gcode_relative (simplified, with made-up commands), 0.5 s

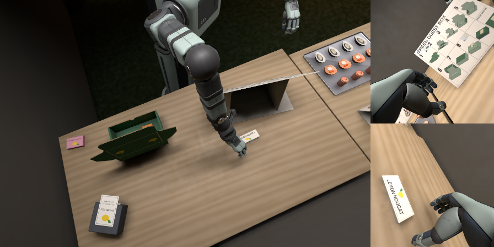R 515 -317 839, -3 7 -100, 99 -11 -3, 68, tips 12 -1 104, 18 79 105, 3 79 106, -10 79 102. L 403 257 974, 18 -18 -97, -68 69 -26, 31, tips 12 -18 104, 18 -61 105, 3 -61 105, -11 -61 102. Base. Camera 516 -605 1732, -26 25 -93, 80 60 -6

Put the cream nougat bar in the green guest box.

T1 G91 G1 X3.7 Y8.4 Z-4.1 A0.4 B0.4 C-1.6 S67.8
T2 G91 G1 X-0.3 Y0.0 Z0.1
